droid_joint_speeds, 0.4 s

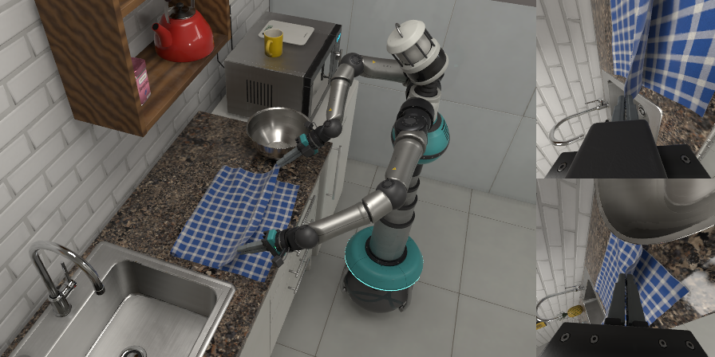R joints 104 -17 -113 87 48 -58 8, 437 261 1021, 68 37 -63, -55 -30 -78, 2. L joints 76 94 -97 60 160 -28 -159, 415 673 1018, 85 13 -51, -51 -8 -86, 2. Torso joints 277. Camera 8 1523 2241, 25 -67 -70, -93 -36 0

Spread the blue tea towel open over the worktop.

[-0.43, 0.01, 0.05, 0.09, -0.23, -0.21, -0.10, 1.00, 0.81, 0.05, -1.10, -0.06, 0.25, -0.11, -0.34, 1.00, 0.011]
